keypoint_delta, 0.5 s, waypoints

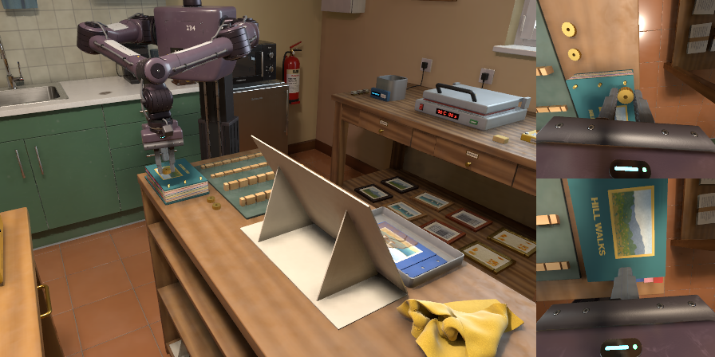R -352 526 1271, 9 99 -15, -86 0 -52, 0. L -304 488 1090, 0 100 0, -93 0 -36, 25. Base. Camera 603, 0 43 90, 100 0 0

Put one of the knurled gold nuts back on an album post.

R500500500 L501534500504501501495501498 B500500500
